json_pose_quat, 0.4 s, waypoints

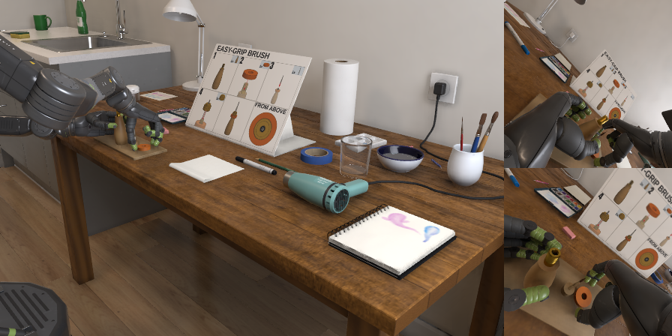R 493 -232 24, 0 1 -100, 100 -1 0, 50, tips 15 15 124, 23 79 125, 6 79 125, -10 40 66, -22 39 60. L 470 -139 72, 37 -93 -2, -93 -37 0, 48, tips 15 -17 124, 21 -79 125, 4 -79 125, -12 -81 121, -28 -83 109. Base. Camera -193 -1395 476, 64 67 -37, 72 -69 0
{"right": {"position": [0.493, -0.232, 0.024], "rotation": [0.002, -0.709, -0.705, -0.003], "gripper": 0.050, "thumb": [0.015, 0.015, 0.124], "index": [0.023, 0.079, 0.125], "middle": [0.006, 0.079, 0.125], "ring": [-0.010, 0.040, 0.066], "little": [-0.022, 0.039, 0.060]}, "left": {"position": [0.470, -0.139, 0.072], "rotation": [0.394, 0.589, -0.402, 0.580], "gripper": 0.048, "thumb": [0.015, -0.017, 0.124], "index": [0.021, -0.079, 0.125], "middle": [0.004, -0.079, 0.125], "ring": [-0.012, -0.081, 0.121], "little": [-0.028, -0.083, 0.109]}, "base": [0.000, 0.000, 0.000]}

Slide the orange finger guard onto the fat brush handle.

{"right": {"position": [0.492, -0.230, 0.022], "rotation": [0.000, -0.707, -0.707, 0.000], "gripper": 0.036, "thumb": [0.015, 0.021, 0.124], "index": [0.023, 0.072, 0.125], "middle": [0.006, 0.073, 0.125], "ring": [-0.010, 0.040, 0.067], "little": [-0.021, 0.039, 0.059]}, "left": {"position": [0.470, -0.140, 0.072], "gripper": 0.037, "thumb": [0.015, -0.021, 0.124], "index": [0.021, -0.073, 0.125], "middle": [0.004, -0.073, 0.125], "ring": [-0.012, -0.075, 0.122], "little": [-0.028, -0.075, 0.109]}}
